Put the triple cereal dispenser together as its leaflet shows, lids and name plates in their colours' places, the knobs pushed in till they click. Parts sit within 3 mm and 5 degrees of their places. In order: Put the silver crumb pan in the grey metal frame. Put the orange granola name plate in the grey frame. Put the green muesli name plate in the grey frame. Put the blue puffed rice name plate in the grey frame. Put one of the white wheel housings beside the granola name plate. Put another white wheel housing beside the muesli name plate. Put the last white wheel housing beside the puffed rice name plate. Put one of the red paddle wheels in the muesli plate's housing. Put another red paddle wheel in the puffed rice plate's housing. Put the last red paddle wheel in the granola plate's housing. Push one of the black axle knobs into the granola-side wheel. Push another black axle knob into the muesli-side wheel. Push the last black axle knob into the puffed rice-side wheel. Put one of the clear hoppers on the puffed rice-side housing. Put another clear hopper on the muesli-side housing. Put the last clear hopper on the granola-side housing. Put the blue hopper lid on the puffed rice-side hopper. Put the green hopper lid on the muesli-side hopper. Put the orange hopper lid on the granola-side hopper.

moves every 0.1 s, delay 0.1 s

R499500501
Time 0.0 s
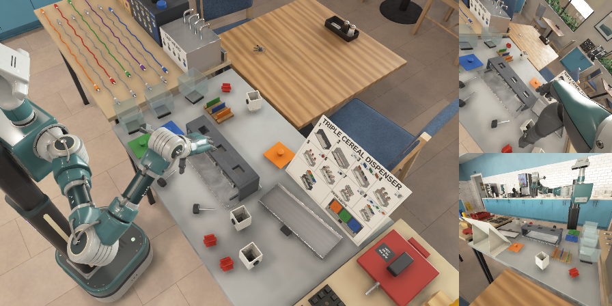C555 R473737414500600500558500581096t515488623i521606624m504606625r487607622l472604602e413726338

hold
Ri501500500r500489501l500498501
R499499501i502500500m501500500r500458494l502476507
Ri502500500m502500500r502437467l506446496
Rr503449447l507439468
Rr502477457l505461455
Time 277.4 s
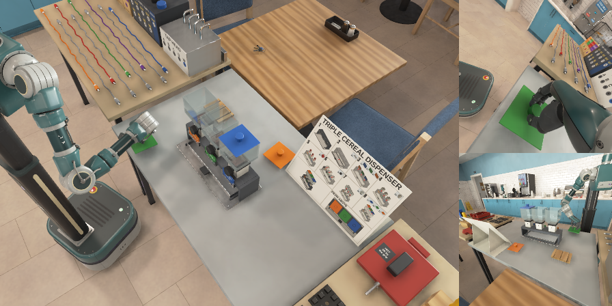C555 R403814493500600501441499581017t515530624i523561625m506563626r490540564l479539557e371766412

R499448500r500500497l500500498e516492496
R499448501i500496499r500500497l500500498e519493499
R499448501e521493501
R500447501m500492497r500501497l500501498e523492503
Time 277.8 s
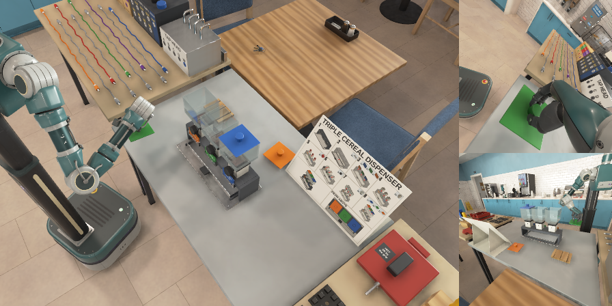C555 R403790493500600501441499581017t515530624i524560625m506563626r491540560l479540554e379762410

R500447500e527489502
R499447500e535478496
R498448500r499501499l500501499e537475496
R499448500e538469495
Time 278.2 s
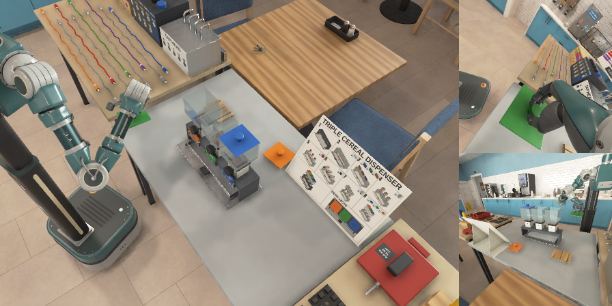C555 R403769493500600500441500581017t515530624i524560625m507563626r491541557l479541552e392755410

R499448500e537467496
R499447501r500501499l500500499e536467500
R499448501e533472506
R499448501e531472508
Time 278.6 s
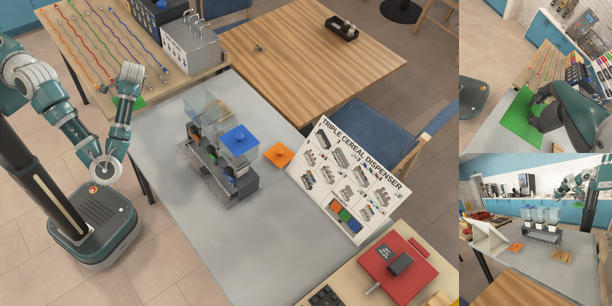C555 R403751493500600500441500581016t515530624i524560625m507563626r490542557l478542551e403745409

R499455500
R499464500
R498478500
R498490500
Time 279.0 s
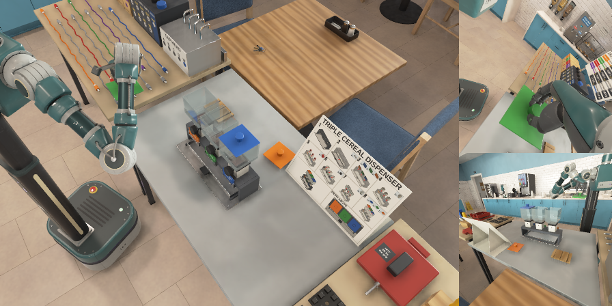C555 R403732493500600500441500581016t515530624i524560625m507563626r490542556l478542551e415733413

hold
hold
hold
hold
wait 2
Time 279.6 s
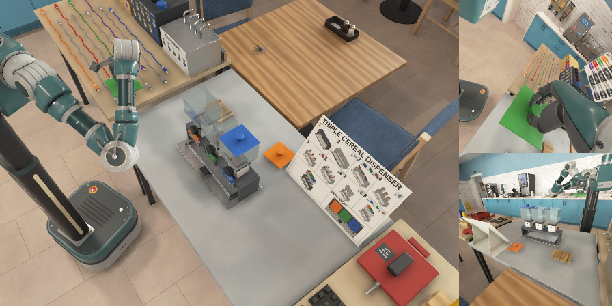C555 R403731493500600500441499581016t515530624i524560625m507563626r490542556l478542551e415732413

R498499501t499510498r500501499
hold
hold
hold
R506501498500503500500
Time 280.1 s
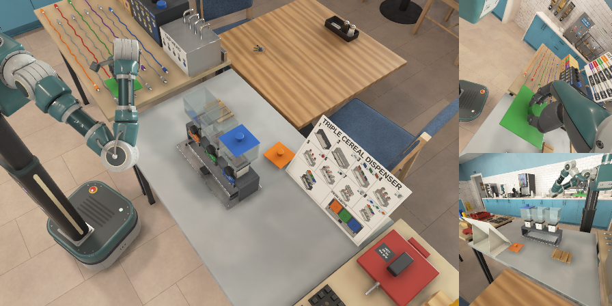C555 R403731493499600500441500581017t515530624i524560625m507563626r490543556l478542551e416732413

R515502496501508500500
R527503492501514499500
R536504489501519499500e485514492
R547506487501525499500e484505485
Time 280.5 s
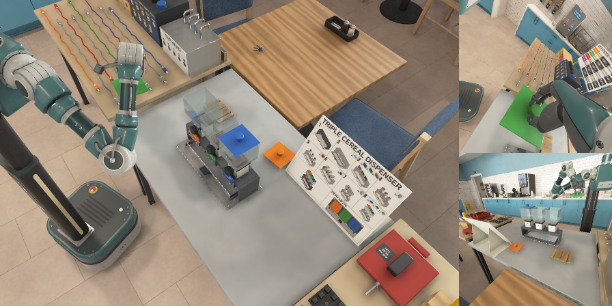C555 R413732490500600502455499589017t515530624i524560625m507563626r490543555l478542551e412737411

R555508485501529499500e485503486
R561508484500531498500t500511497i499498500
R563508483500532497500
R564508484500533497500
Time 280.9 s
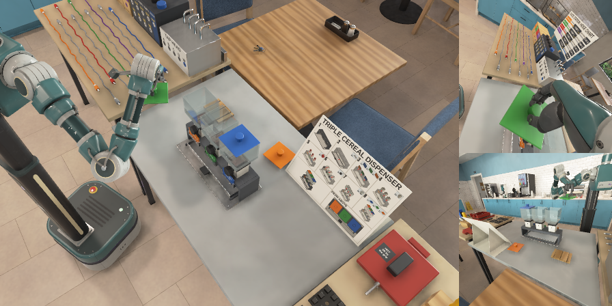C555 R434735485501600502490498599017t515530624i524560625m507563626r490543555l478542551e408738407

R563508484500533497500
R563508484500533497500
R563508483500533497500
R562508484500532497500
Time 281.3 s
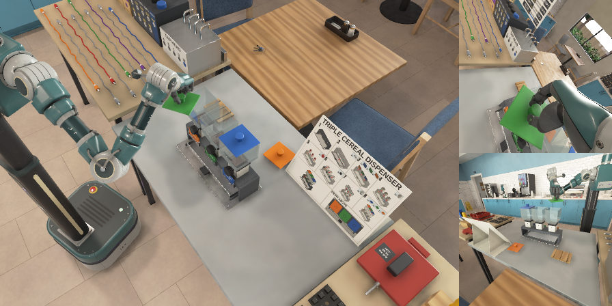C555 R463739478504600501539498592017t515530624i523560625m507563626r490543555l478542551e407738407

R560507485499531497500e510493506
R552507487499527497500
R542506490499522497500
R530505493499516498500
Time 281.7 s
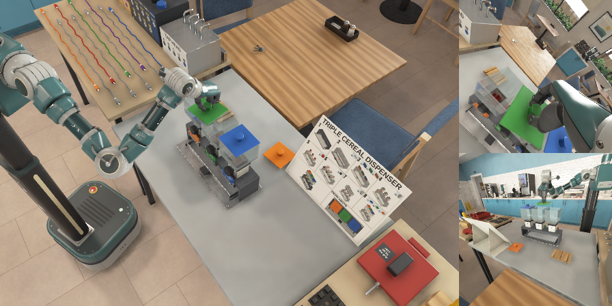C555 R484743473506600498570498571017t515530624i523560625m507563626r490543555l478542551e411735409

R520503495500511498500
R511502498500506498500
R505503499500503499500
R501501500
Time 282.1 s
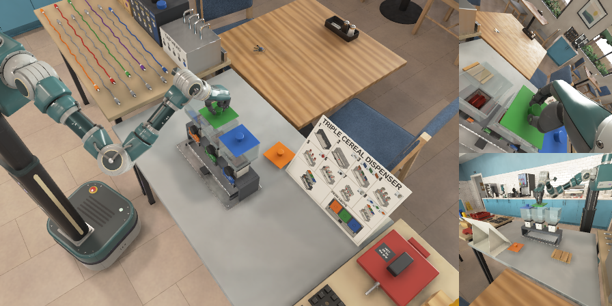C555 R491745471506600497577497563017t515530624i523560625m507563626r490543555l478542551e413733410

R499500500500501499500
hold
hold
hold
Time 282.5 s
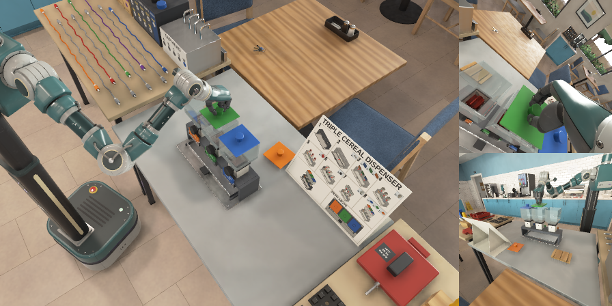C555 R491745471507600497578496563017t515530624i523560625m507563626r490543555l478542551e413734410

hold
hold
R498498499
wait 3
R497505500501500499500
R496511500502500499500
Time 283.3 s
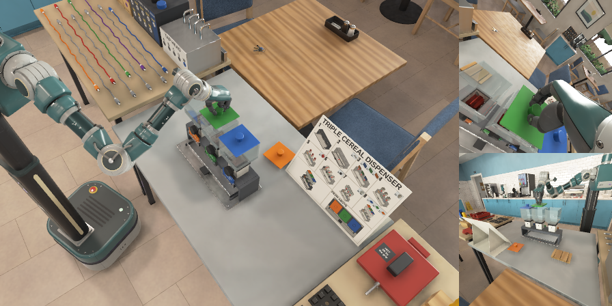C555 R491745471508600497578496563017t515530624i523560625m507563626r490543555l478542551e412734410

R497515500502500499500
R498512500
R498510500
R498507500
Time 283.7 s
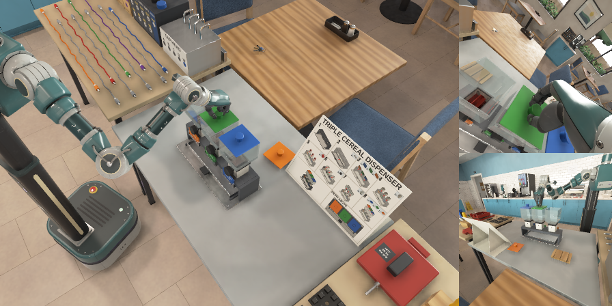C555 R490751471508600499578494562017t515530624i523560625m507563626r490543555l478542551e410738410

R499503500
Rt499510497i500497499m499491496
hold
hold
Rt500505499i500499500m500495499
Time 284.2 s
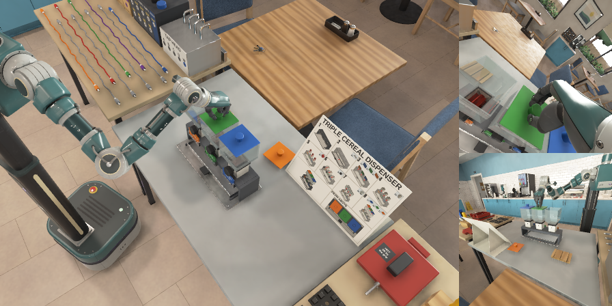C555 R490752471508600499578494563019t515529624i524561625m506565626r490543555l478542551e409738410

Rt500501500i500501500m501500500
Rt500499500m500501500
Rt500498500i500502500m500502500
Rt500498500i500503500m500502500
Rt500497500i500503500m500503500
Rt500490500i500510500m500508499r500498504l500499503
Rt500484500i500513500m500510499r500499503
Rt500483500r500498507l501498506
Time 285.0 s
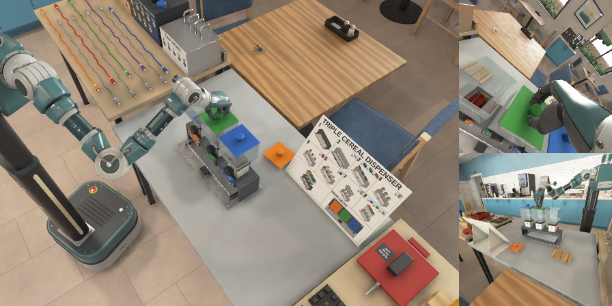C555 R490752471508600499578494562030t515525624i524568625m506570626r490542558l478541552e410738410

Rt500487500r500499504l500499504
Rt500492500l500500503
R498501500i500501500r500500502l500500502
R498497500t500502500r500500504l501499503
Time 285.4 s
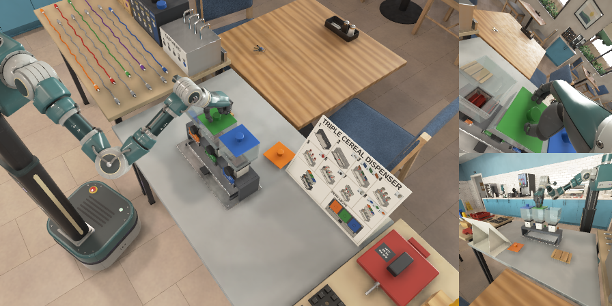C555 R490752471508600499578494562050t515511624i524576625m506576625r490541562l478540557e410738410

R498491500t501507500i500499500m500498500r500500503l501499502
R499482500t501512500i499496500m500496499r500500499l501500499
R498474500t501514499i499494500m500495499r500500497l501500497
R498473500t500501500i500502500m500502500r500500501l500500501
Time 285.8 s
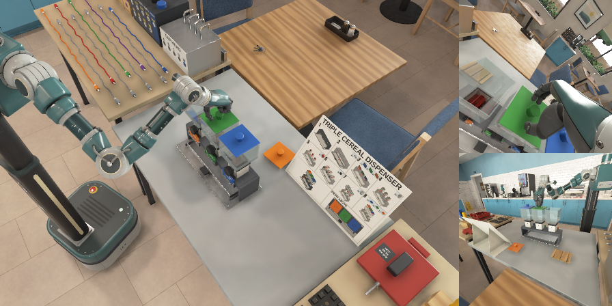C555 R491748471508600499578494562040t516519624i523573625m506574625r490541564l479539558e411736410

R498479500l500500502
R498487500
R499493500
hold
